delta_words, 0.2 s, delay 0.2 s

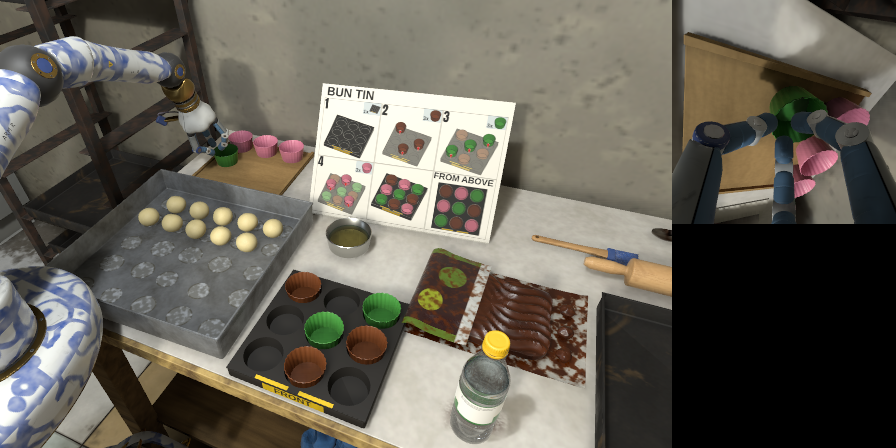R -339 633 1082, 17 94 28, 49 -33 81, 15, tips 0 -16 146, 14 8 147, -13 8 146. Base. Camera 706, -2 64 77, 100 3 0

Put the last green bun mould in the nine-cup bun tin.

R right 4 down 25 away 6 tipaway 0 open 1t500500500i499499499m500500500 B500500500
